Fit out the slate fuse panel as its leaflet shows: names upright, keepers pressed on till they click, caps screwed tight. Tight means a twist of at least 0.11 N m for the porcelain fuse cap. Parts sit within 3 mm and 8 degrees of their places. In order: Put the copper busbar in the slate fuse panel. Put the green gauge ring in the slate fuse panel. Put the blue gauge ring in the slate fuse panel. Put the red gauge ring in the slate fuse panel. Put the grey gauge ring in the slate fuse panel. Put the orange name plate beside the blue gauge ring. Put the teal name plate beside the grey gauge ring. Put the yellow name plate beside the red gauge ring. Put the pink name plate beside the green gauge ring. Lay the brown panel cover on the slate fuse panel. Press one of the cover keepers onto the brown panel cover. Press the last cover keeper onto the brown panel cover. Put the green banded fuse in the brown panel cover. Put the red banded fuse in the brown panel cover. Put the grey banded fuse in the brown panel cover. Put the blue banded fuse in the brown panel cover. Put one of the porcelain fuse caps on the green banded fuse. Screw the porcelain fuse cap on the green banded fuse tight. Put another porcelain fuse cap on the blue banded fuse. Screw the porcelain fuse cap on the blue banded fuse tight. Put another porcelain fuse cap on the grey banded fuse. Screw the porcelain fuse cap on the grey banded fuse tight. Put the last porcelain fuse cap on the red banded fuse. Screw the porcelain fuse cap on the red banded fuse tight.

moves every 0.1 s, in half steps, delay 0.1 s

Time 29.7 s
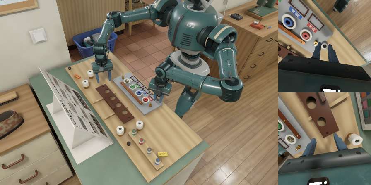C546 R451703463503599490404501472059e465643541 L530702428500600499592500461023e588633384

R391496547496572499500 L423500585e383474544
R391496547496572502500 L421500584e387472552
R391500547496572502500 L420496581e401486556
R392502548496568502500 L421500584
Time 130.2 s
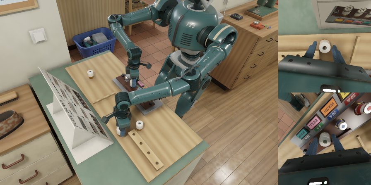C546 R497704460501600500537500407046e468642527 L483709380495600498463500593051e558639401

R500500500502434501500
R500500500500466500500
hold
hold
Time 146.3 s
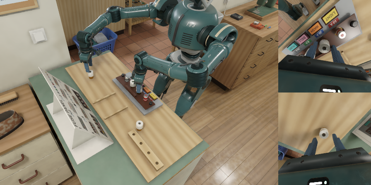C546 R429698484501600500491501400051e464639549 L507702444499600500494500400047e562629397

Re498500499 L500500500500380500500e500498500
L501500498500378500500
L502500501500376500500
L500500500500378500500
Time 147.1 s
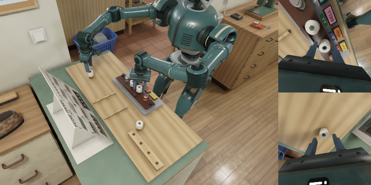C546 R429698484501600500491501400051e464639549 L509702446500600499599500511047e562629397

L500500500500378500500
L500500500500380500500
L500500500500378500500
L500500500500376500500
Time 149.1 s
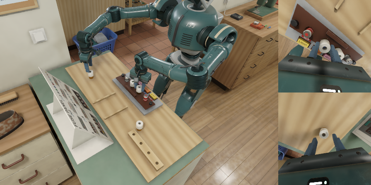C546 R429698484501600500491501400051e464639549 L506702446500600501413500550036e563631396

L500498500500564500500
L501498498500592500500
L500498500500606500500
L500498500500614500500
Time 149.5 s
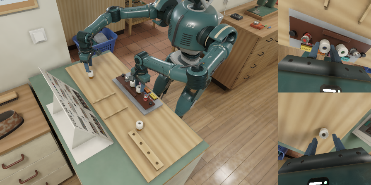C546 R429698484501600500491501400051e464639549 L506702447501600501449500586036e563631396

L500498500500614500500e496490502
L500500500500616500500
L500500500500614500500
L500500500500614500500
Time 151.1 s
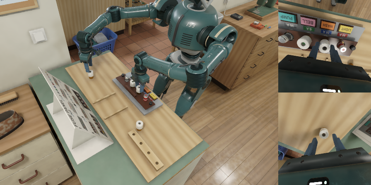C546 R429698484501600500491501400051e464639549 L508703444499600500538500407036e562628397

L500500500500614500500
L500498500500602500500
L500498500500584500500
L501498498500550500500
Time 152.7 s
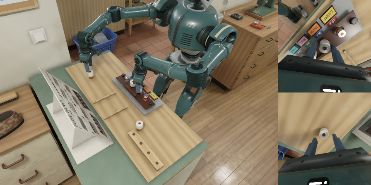C546 R429698484501600500491501400051e464639549 L507702444499600500487500401047e562629397

L500500500500388500500
L500500500500384500500
L500500500500384500500
L500500500500384500500e501500498
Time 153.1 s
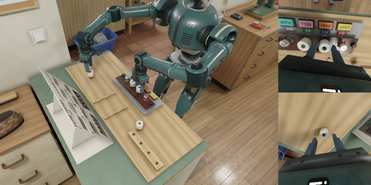C546 R429698484501600500491501400051e464639549 L509702444499600499564500423047e562629397

L499500502500386500500
L499500502500386500500
L499500502500384500500
L500500500500384500500e501500498
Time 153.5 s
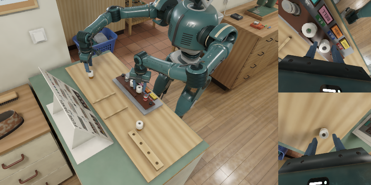C546 R429698484501600500491501400051e464639549 L509702446500600499600500494047e562630397

L500500500499384502500
L500500500499384502500
L500500500500386500500
L501502498500386500500e501500498
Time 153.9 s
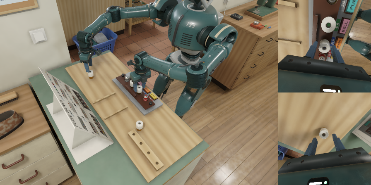C546 R429698484501600500491501400051e464639549 L509702447501600499572500570047e562630397

L499502497500386500500
L500500500500384500500
L500500500500384500500
L500500500500384500500
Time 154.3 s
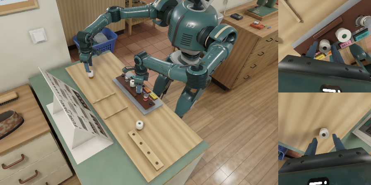C546 R429698484501600500491501400051e464639549 L507703447501600500497500600047e562630397

L500500500500386500500
L500500500500388500500e500498500
L500500500500400500500
L500498500500416500500
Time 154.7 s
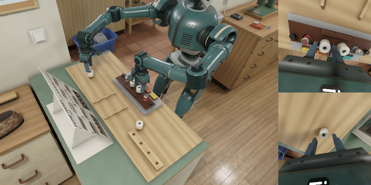C546 R429698484501600500490500400051e464639549 L506703446501600501427500569047e563631397

L500500500500450500500
L500500500
L500500500500498500500
hold
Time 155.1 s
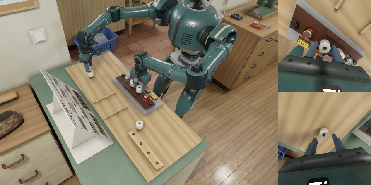C546 R429698484501600500491501400051e464639549 L506703446501600501414500551047e563631397

L500500500500500500485
hold
hold
hold
L502500501500506500500
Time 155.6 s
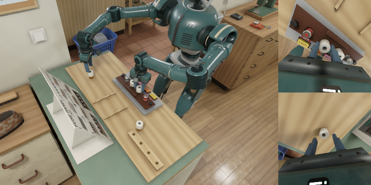C546 R429698484501600500491501400051e464639549 L506703446501600501414500551036e563631397

L500500500500532500494
L500500500500564500500
L500500500500590500500
L500502500500606500500
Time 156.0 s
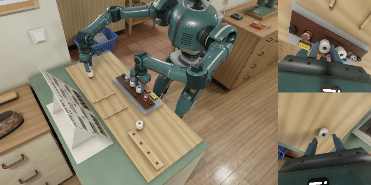C546 R429698484501600500491501400051e464639549 L506703447501600501433500575036e563631397

L500500500500614500500
L500500500500614500500e496492502
L500500500500614500500
L500502500500616500500
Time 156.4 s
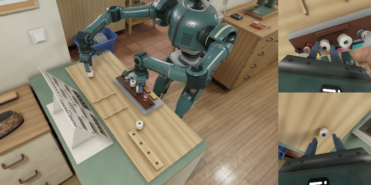C546 R429699484501600500491501400051e464640549 L507703447501600500508500600036e562630397

L500502500500616500500
L500502500500616500500
L500502500500616500500
L500502500500616500500e497494501
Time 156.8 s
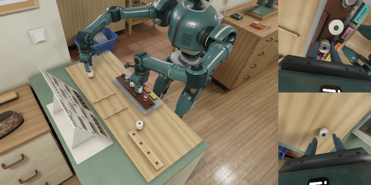C546 R429698484501600500491500400051e464639549 L509703447501600499579500561036e562630397

L500502500500614500500
L500502500500616500500
L500502500500616500500
L500502500500614500500
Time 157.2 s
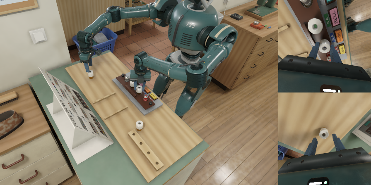C546 R429698484501600500490501400051e464639549 L509703445500600499599500484036e562629397

L500502500500616500500
L500502500500616500500
L498500499500614500500e499490502
L498500499500614500500
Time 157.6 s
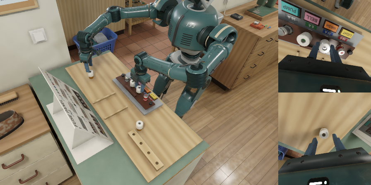C546 R429698484501600500491501400051e464639549 L509703444499600499555500416036e562629397

L498500499500616500500
L498500499500614500500
L498500499500602500500
L498500499500584500500
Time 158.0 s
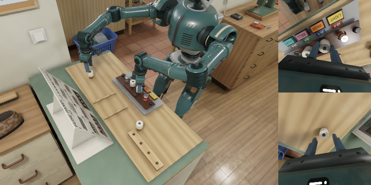C546 R429698484501600500491501400051e464639549 L507703444499600500477500403036e562628397

L498500499500550500500
hold
hold
L498500499500500500500
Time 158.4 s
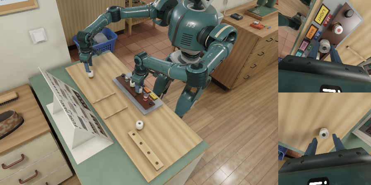C546 R429698484501600500491501400051e464639549 L507703444499600501448500414036e562629397

hold
hold
L498500499500498500514
L498500499500498500511
hold
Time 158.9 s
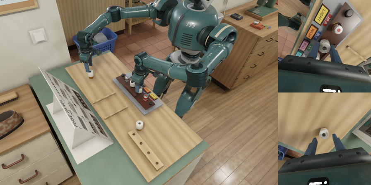C546 R429698484501600500491501400051e464639549 L506703444499600501449500414044e562629397

hold
R500502500 L502500501500494500500
R501514503 L502500501500468500500
R501530506 L500500500500436500500
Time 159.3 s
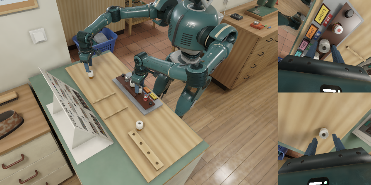C546 R429699484501600500491500400051e464640549 L507703444499600501457500410047e562629397

R501542506 L500500500500410500500
R501546503 L500500500500392500500e500496500
R500536500 L500500500500386500500
R500526500 L500500500500384500500
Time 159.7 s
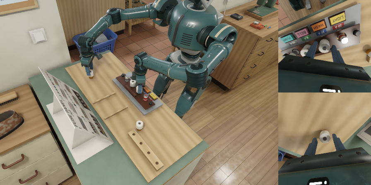C546 R429708485501600501491501400051e464643549 L508703444499600500526500404047e562628397

R500512500 L500500500500384500500
R500504500 L500500500500384500500
L500500500500384500500
L500500500502386501500e502500497
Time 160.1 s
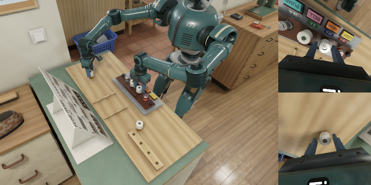C546 R429709485501600500491501400051e464644549 L509703445500600499589500454047e562630397

L502500501500384500500
L502500501500384500500
L500500500500384500500
L501500498500384500500
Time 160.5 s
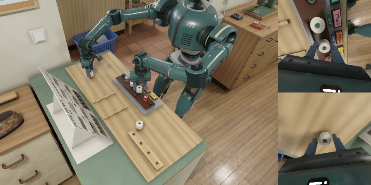C546 R429709485501600500491501400051e464644549 L509703446500600499594500535047e562630397

L500500500500384500500e501496498
L500500500500386500500
L500500500500384500500
L500500500500384500500
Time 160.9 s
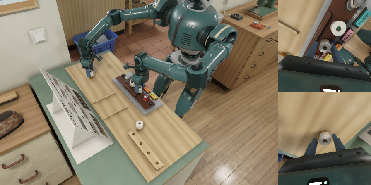C546 R429709485501600500491501400051e464644549 L508703447501600500538500593047e562630397

L500500500500384500500
L500500500500384500500
L500500500500384500500
L500500500498386499500
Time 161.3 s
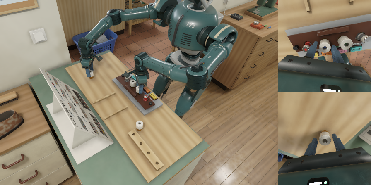C546 R429709485501600500491501400051e464644549 L507703447501600501457500590047e563631396

L500500500500398500500e500500500
L500500500500416500500
L500500500500450500500
hold
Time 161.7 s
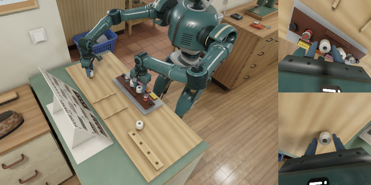C546 R429709485501600500490501400051e464644549 L506703446501600501414500551047e563631397

hold
L500500500500500500500
hold
L500500500500500500484
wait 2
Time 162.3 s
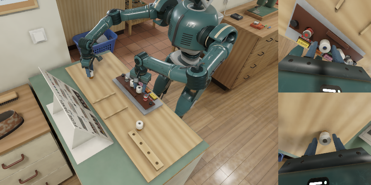C546 R429709485501600500491501400051e464644549 L506703446501600501413500550040e563632397

hold
L501500498500506500500
L501500498500532500493
L500500500500564500504
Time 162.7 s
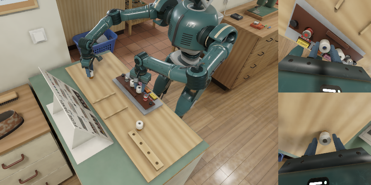C546 R429709485501600500491501400051e464644549 L506703446501600501416500553036e563632397

L501500498500590500500
L503500499500608500500
L503500499500614500500e496490502
L500500500500614500500
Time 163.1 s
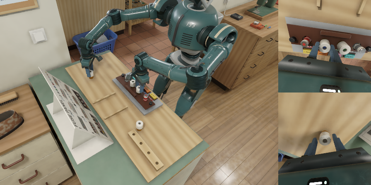C546 R429709485501600500491501400051e464644549 L507703447501600500466500594036e562631397

L500500500500616500500
L501500498500616500500
L501500498500616500500
L501500498500616500500
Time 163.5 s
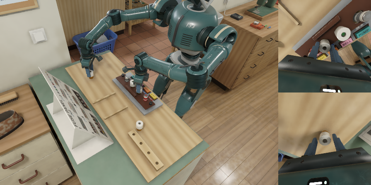C546 R429709485501600500491501400051e464644549 L508703447501600500546500589036e562630397

L501500498500616500500
L501500498500614500500e496492502
L501500498500614500500
L501500498500616500500
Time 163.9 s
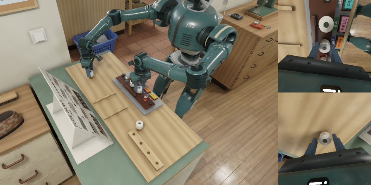C546 R429709485501600500490501400051e464644549 L509703446500600499597500526036e562629397

L501500498500616500500
L501500498500616500500
L501500498500616500500
L500500500500616500500
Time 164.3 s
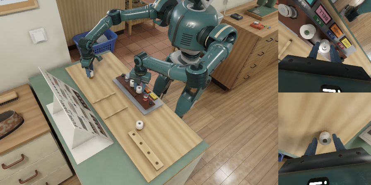C546 R429709485501600500490501400051e464644549 L509703445499600499584500446036e562630397

L500500500500616500500e497494501
L500502500500616500500
L500502500500616500500
L502502501500614500500
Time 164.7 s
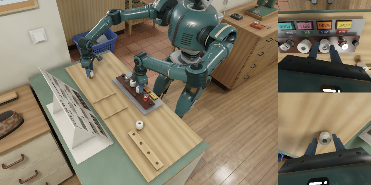C546 R429709485501600500491500400051e464644549 L508704444499600500518500402035e562629397

L503502499500604500500
L503500499500586500500
L503500499500554500500
L500500500
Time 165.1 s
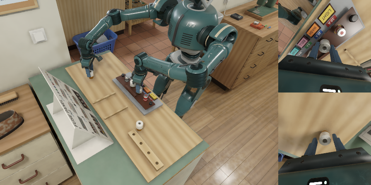C546 R429709485501600500491501400051e464644549 L507704444499600501454500411036e562629397

hold
hold
R500500500500500500469 L499500502500502500515
L499500502500502500511
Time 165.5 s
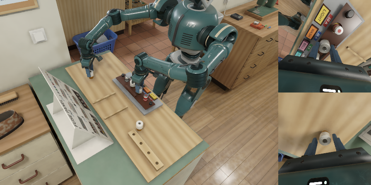C546 R429709485501600500491501400051e464644549 L507704444499600501450500413036e562629397

hold
hold
hold
hold
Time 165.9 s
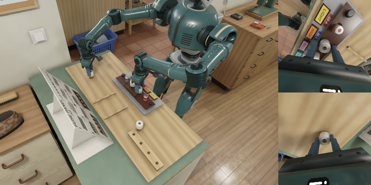C546 R429709485501600500491501400034e464644549 L507704444499600501449500414046e562629397

L500490500
L498470499
R504492501500498500500 L500458490500492500500
R513478499 L501460474500478500500
R532464493500482500500 L503472463500456500500e521476487
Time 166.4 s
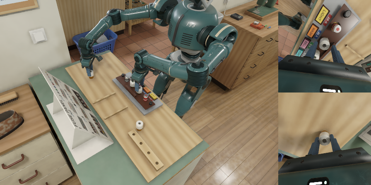C546 R430708485501600500491501400034e464643550 L507698443499600501453500412046e564626396

R559458487500456500500 L503486461500432500500
R581462485500432500500 L501494462500416500505
R588468485500420500500 L500498464500410500500
R593474484501414498500 L500500464500408500500
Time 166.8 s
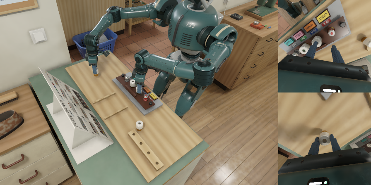C546 R442701482500600500526500403034e464640554 L508695435499600500501500400051e568623393

R592476483501412498500 L501502467500410500500
R593476481501412498500 L501500467500410500500
R593476481500414500500 L501500467500410500500
R591478480500414500500 L501500467500408500500e514492493
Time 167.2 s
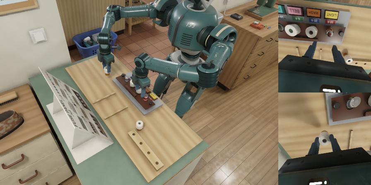C546 R461695478500600501578501437034e463639552 L509695428499600499561500421051e571624391

R590478479501412498500 L501500467500408500500
R585480478501420498500 L499500466500408500500
R576482481500438500500 L499500466500410500500
R562488487500460500500 L499500466500410500500
